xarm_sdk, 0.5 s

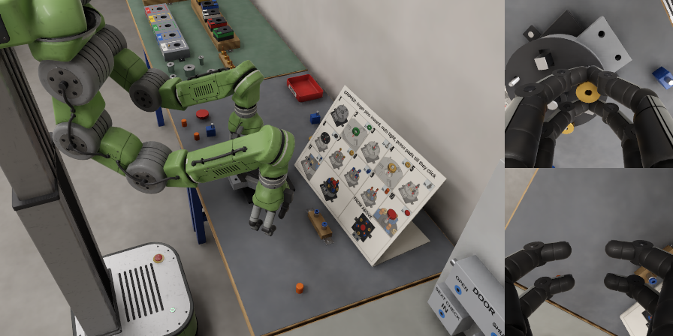R 425 -399 123, 0 0 -100, 76 65 0, 29, tips 18 -23 130, 18 23 131, -18 23 131, -18 -23 130. L 455 -143 127, 0 0 -100, -76 66 0, 0, tips 19 3 146, 18 -7 146, -18 -5 147, -18 6 147. Base. Camera 135 -1057 1012, 25 67 -70, 94 -35 -1
right.set_servo_cartesian([424.9, -398.9, 123.1, -179.9, -0.1, 130.6])
right.set_gripper_position(197)
right.move_thumb(18.5, -22.6, 130.4)
right.move_index(18.4, 22.6, 130.9)
right.move_middle(-18.4, 22.7, 130.8)
right.move_ring(-18.4, -22.5, 130.4)
left.set_servo_cartesian([455.2, -142.6, 126.6, 179.9, 0.1, -131.0])
left.set_gripper_position(0)
left.move_thumb(19.2, 3.3, 146.4)
left.move_index(18.4, -7.4, 146.4)
left.move_middle(-18.4, -4.9, 146.8)
left.move_ring(-18.4, 5.7, 146.6)
base.move(0.0, 0.0, 0.0)

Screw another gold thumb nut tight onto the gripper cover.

right.set_servo_cartesian([424.9, -399.1, 123.0, -179.9, -0.2, 130.6])
right.set_gripper_position(196)
right.move_thumb(18.5, -23.0, 130.7)
right.move_index(18.4, 23.0, 131.3)
right.move_middle(-18.4, 22.9, 130.0)
right.move_ring(-18.4, -22.2, 130.7)
left.set_servo_cartesian([450.8, -149.5, 107.8, 179.9, 0.1, -131.0])
left.set_gripper_position(2)
left.move_thumb(18.2, -9.1, 139.9)
left.move_index(18.4, 10.5, 137.4)
left.move_middle(-18.4, 14.9, 136.4)
left.move_ring(-18.4, -12.9, 136.9)
base.move(0.1, 0.1, 0.0)
